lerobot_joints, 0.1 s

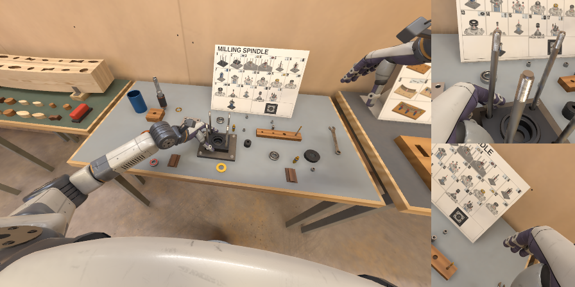R joints 67 57 -31 101 68 -96 19, 570 -346 293, 0 0 -100, 99 17 0, 96, tips 15 -12 123, 21 106 124, 4 106 125, -13 107 122, -28 104 102. L joints 29 44 -46 113 44 -45 66, 531 76 39, 0 -68 -73, -100 1 -1, 84, tips 18 0 125, 24 -101 126, 6 -95 126, -10 -42 56, -22 -42 51. Torso joints 605. Camera 125 10 549, 61 8 -79, 13 -99 0
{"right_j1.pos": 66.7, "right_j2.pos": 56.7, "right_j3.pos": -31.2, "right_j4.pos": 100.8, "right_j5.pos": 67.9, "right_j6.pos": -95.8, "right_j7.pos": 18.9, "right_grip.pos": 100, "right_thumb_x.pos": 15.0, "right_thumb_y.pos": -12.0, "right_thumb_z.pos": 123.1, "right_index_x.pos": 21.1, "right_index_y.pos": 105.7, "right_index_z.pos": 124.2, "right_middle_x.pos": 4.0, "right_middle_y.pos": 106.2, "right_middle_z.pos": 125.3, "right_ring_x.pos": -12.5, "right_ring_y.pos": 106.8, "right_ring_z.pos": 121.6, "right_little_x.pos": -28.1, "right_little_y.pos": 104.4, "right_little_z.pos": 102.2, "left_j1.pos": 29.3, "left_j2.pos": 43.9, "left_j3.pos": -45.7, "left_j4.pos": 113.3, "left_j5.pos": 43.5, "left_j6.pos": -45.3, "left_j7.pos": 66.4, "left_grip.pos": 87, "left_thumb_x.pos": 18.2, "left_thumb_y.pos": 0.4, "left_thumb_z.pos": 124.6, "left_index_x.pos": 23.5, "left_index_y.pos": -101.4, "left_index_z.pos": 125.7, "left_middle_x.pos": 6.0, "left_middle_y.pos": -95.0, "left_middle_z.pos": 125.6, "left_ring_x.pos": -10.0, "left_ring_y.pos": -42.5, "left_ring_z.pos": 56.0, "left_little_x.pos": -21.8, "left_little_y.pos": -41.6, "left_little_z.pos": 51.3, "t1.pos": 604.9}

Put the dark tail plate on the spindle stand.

{"right_j1.pos": 66.7, "right_j2.pos": 56.8, "right_j3.pos": -31.0, "right_j4.pos": 101.0, "right_j5.pos": 68.1, "right_j6.pos": -95.8, "right_j7.pos": 19.0, "right_grip.pos": 100, "right_thumb_x.pos": 14.9, "right_thumb_y.pos": -11.9, "right_thumb_z.pos": 123.1, "right_index_x.pos": 21.1, "right_index_y.pos": 105.6, "right_index_z.pos": 124.3, "right_middle_x.pos": 3.9, "right_middle_y.pos": 106.2, "right_middle_z.pos": 125.3, "right_ring_x.pos": -12.6, "right_ring_y.pos": 106.7, "right_ring_z.pos": 121.6, "right_little_x.pos": -28.1, "right_little_y.pos": 104.3, "right_little_z.pos": 102.2, "left_j1.pos": 28.5, "left_j2.pos": 43.5, "left_j3.pos": -45.8, "left_j4.pos": 113.9, "left_j5.pos": 41.5, "left_j6.pos": -45.5, "left_j7.pos": 67.0, "left_grip.pos": 87, "left_thumb_x.pos": 18.2, "left_thumb_y.pos": 3.4, "left_thumb_z.pos": 124.6, "left_index_x.pos": 23.5, "left_index_y.pos": -100.4, "left_index_z.pos": 125.8, "left_middle_x.pos": 6.0, "left_middle_y.pos": -98.0, "left_middle_z.pos": 125.6, "left_ring_x.pos": -10.5, "left_ring_y.pos": -42.0, "left_ring_z.pos": 56.4, "left_little_x.pos": -21.1, "left_little_y.pos": -40.7, "left_little_z.pos": 52.2, "t1.pos": 604.7}
